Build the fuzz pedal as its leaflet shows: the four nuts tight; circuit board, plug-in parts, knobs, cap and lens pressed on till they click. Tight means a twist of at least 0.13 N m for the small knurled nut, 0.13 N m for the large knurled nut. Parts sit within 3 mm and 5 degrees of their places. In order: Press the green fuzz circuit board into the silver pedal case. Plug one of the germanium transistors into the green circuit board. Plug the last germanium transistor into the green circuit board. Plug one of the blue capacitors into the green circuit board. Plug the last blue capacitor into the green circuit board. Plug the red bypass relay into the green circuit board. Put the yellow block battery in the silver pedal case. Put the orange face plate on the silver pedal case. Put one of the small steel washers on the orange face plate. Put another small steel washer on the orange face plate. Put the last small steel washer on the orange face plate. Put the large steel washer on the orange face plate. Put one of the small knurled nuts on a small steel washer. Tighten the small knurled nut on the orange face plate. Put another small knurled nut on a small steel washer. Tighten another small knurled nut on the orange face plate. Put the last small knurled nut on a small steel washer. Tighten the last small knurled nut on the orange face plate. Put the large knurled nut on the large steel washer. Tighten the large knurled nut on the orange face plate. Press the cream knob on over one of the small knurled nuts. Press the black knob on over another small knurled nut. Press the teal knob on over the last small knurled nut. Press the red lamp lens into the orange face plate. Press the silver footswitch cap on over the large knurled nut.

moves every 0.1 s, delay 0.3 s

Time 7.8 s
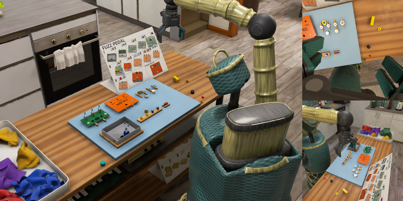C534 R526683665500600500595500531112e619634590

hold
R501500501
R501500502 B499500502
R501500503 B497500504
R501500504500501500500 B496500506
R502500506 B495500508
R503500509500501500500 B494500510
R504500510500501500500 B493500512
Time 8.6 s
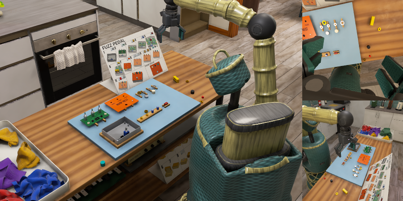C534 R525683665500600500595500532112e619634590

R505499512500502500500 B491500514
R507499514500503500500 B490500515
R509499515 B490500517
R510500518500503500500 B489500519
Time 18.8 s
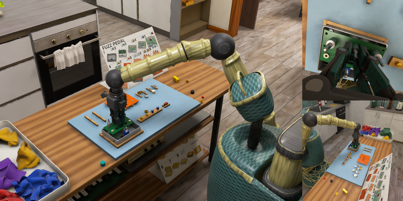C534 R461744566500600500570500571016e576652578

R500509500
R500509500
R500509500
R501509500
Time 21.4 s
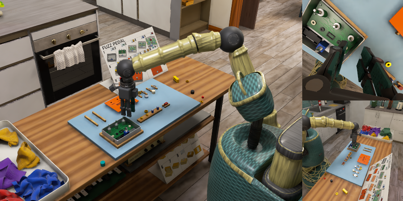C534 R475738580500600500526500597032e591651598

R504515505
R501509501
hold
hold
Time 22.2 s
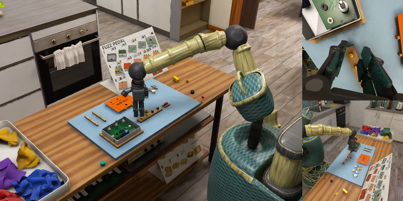C534 R485747590500600500486500599032e598657614

R500518500
R500519500
R500513499
R500506499
hold
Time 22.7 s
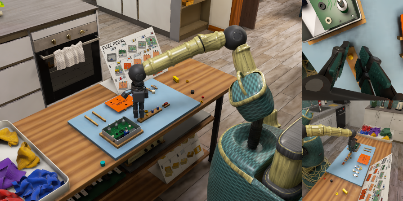C534 R485751590500600500486500599022e597657614

hold
R500500500500499500478
Re500502503
hold
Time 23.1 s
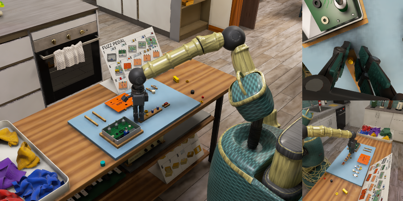C534 R485754590500600500486500599022e596658614

hold
hold
hold
R500489499
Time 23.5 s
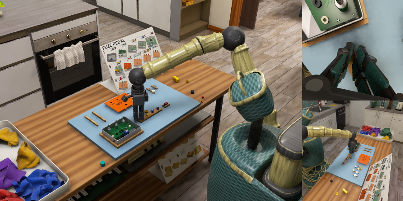C534 R485754590500600500485500599011e596658615

R498477497500499500500
R491471487500490500500
R484472476500478500500e487504498
R477474466501468500500e477510499
R474477462500463500500
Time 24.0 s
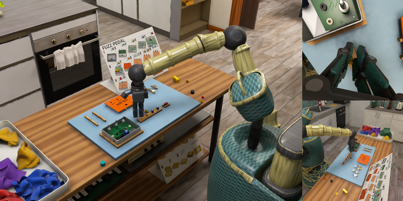C534 R483746588500600500479500598011e597657613

R476490465500468500500
R481505471500477500500
R489518482500487500500
R496524494
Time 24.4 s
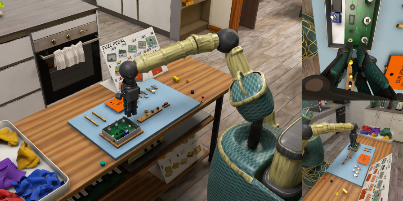C534 R473737573500600500437500577011e586662612

R500521499e496507507
R501514500
R500508500
hold
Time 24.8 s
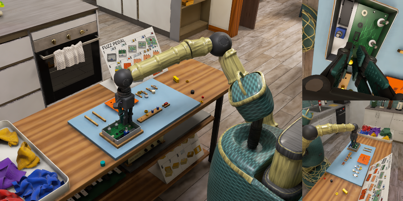C534 R471745569500600501428500570011e581664611

hold
hold
R502502502
R504505504
R503506503
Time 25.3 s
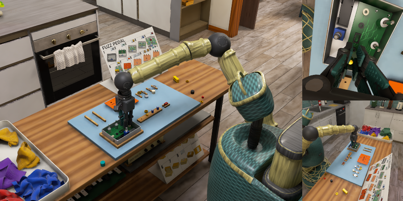C534 R471748568500600500428500570011e580666612

R501506501
R500506500
R500506500
R500506500
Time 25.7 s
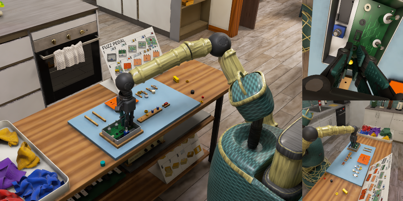C534 R472750570500600500428500570011e580666613

R499505499
R499505499
hold
hold
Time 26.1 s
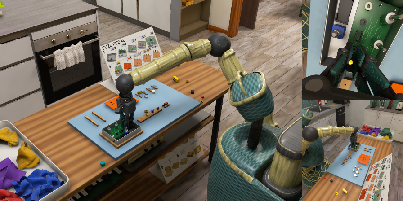C534 R472752570500600501428500570011e580666613

R500504500
R500502500499500501515
R500502499499500501510
hold
R500499500500500500500
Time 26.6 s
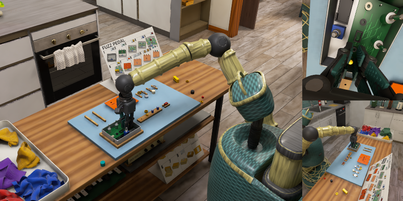C534 R472752570500600501428500570012e580666613

R500497500
R500487500
R500473500
R502460503500502500500e511491497
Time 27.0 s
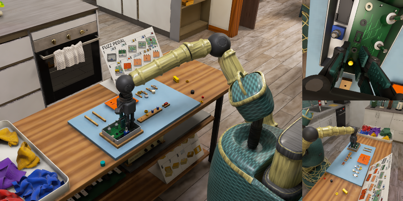C534 R472752570500600500428500570021e580666614

R507456510500506500511e516489498
R519477527500522500500e528486501
R530503541500539500500e537483503
R533517546500546500500e537484503
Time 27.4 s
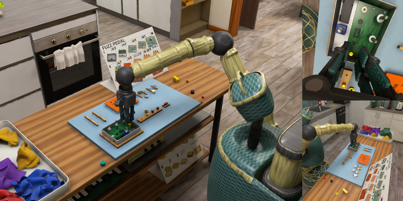C534 R472739571500600500430500571021e583664612

R529518541500543499500
R524515533500534499500
R520512527500525500500
R513511518500515500500
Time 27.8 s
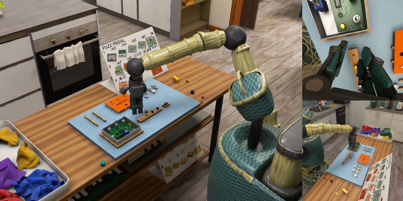C534 R484740587499600500478500597032e597657614

R507511509501508499500
R502508504501503499500
hold
hold
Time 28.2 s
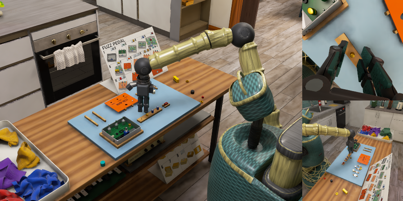C534 R491746598500600500512500599032e605653613

hold
hold
hold
R500509499500500500490e498503504
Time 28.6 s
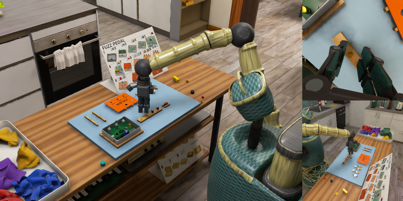C534 R492747598500600500512500599032e605653613

R500517499e496505505
R500519499
R500513499
R500506500
hold
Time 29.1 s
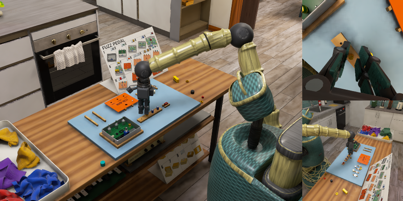C534 R492751598500600500512500599022e604655614

hold
R500500499500500500478
hold
hold
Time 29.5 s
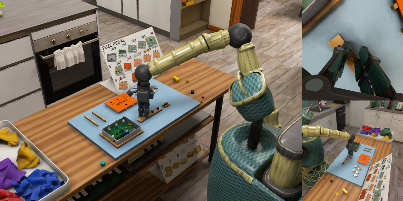C534 R492754598500600500512500599022e603655614

hold
hold
hold
Re501504507
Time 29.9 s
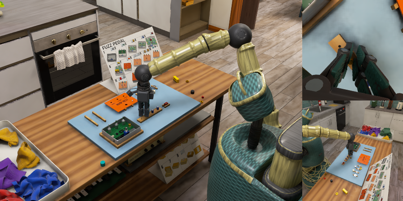C534 R492754598500600500512500599011e603655614

Re502512518
Re502517526
Re501520528
Re501521527
Re500523526
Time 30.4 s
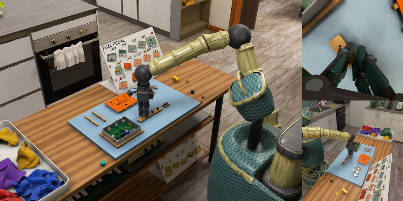C534 R492754598500600500512500599011e604659621

Re500523526
Re498524525
Re498525524
Re497526523
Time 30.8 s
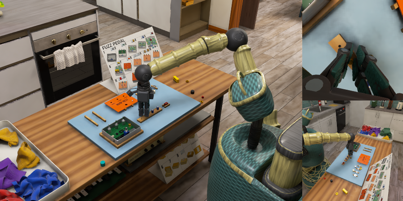C534 R492754598500600500512500599011e603669632

Re497526522
R500495500e498521517
R500483499e501507506
R496474493500507500500e498491492
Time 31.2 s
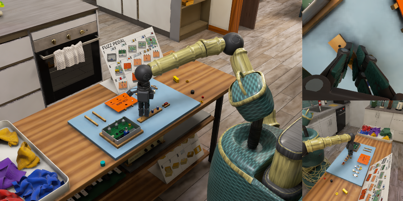C534 R492754598500600500512500599011e602680642

R484475479500525500500e486478475
R475482468500540500500e476470462
R472487466501549500500e475468455
R474488468500553500500e478469453
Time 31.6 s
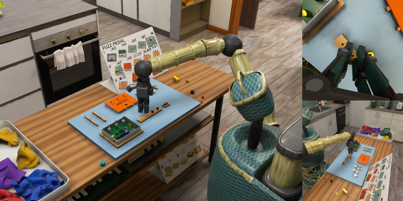C534 R489745594500600499528501596011e600677639

R476490470500554501500e480471452
R476490471500555501500e482472450
R478490471500554501500e483474448
R477489471500554500500e483477445
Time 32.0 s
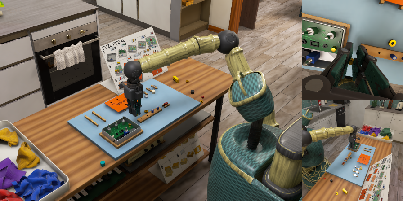C534 R478740580501600500587499550011e590664619

R475489469500554500500e481481442
R474492467500551501500e480486442
R476501468500544501500e479492448
R481511475500532501500e481498462
